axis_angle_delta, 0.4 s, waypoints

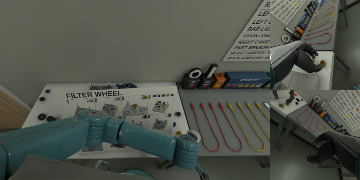R 142 -466 86, 0 0 -100, 100 0 0, 44, tips 15 17 124, 24 76 126, 7 77 125. L 298 -177 50, 0 0 -100, -83 56 0, 34, tips 15 -22 124, 24 -71 126, 6 -71 125. Base. Head 10 52. Camera 123 13 616, 60 11 -79, 18 -98 0

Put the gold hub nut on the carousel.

right gripper: 4.4; thumb: 0.0 0.1 0.0; index: 0.0 0.0 0.0; middle: 0.0 0.0 0.0
left position: -0.2 0.1 -3.8; gripper: 3.4; thumb: 0.0 0.0 0.0; index: 0.0 0.0 0.0; middle: 0.0 -0.1 0.0
base: 0.0 0.0 0.0
